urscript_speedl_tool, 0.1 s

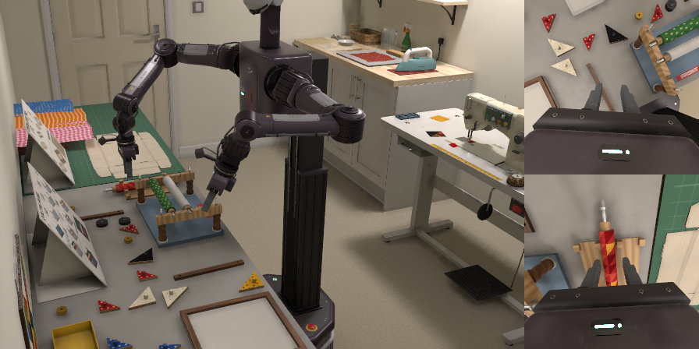R -513 919 2057, 0 100 0, -41 0 91, 40. L -153 782 1529, -42 91 5, 12 0 99, 34. Base. Camera 997, 1 41 91, 100 -1 0

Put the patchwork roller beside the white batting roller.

speedl(in_tool([-0.014, -0.019, 0.109, 0.00, 0.00, 0.00]), a=5) # right
rq_move(163) # right
speedl(in_tool([0.000, 0.000, 0.000, 0.00, 0.00, 0.00]), a=5) # left
rq_move(177) # left
set_base([0.000, 0.000, 0.00])
